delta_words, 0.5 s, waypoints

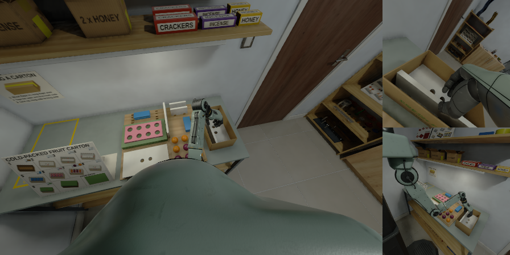R 146 751 523, -5 100 -1, 96 5 29, 24, tips 20 34 148, 27 78 150, 5 77 149, -16 78 145. Base. Head -12 57. Camera 871, 0 84 54, 100 0 0

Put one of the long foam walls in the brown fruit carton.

R left 1 up 17 tipaway 0 close 1t500500500i500500500m500500500r500500500 B500500500 E499500
